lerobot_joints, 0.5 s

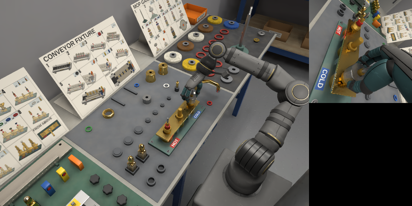R joints -76 -63 -69 104 -27 81 -57, 369 -108 95, 0 0 -100, 41 91 0, 32, tips 14 17 104, 20 62 105, 5 62 105. Torso joints 352. Base. Camera 85 541 779, 41 -56 -72, -81 -59 -1
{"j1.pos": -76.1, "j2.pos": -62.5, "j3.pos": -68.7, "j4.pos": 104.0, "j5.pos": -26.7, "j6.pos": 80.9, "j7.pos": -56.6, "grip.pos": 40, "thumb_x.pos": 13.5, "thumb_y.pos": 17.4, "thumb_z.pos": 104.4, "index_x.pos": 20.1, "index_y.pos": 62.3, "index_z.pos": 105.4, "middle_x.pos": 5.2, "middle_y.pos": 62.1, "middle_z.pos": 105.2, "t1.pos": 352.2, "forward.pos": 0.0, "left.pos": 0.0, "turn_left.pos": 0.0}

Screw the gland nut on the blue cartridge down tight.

{"j1.pos": -53.2, "j2.pos": -51.1, "j3.pos": -58.8, "j4.pos": 120.4, "j5.pos": -28.0, "j6.pos": 57.2, "j7.pos": -23.4, "grip.pos": 22, "thumb_x.pos": 13.9, "thumb_y.pos": 27.6, "thumb_z.pos": 102.4, "index_x.pos": 19.3, "index_y.pos": 55.7, "index_z.pos": 104.0, "middle_x.pos": 5.5, "middle_y.pos": 55.6, "middle_z.pos": 103.8, "t1.pos": 353.0, "forward.pos": 0.0, "left.pos": 0.0, "turn_left.pos": 0.0}
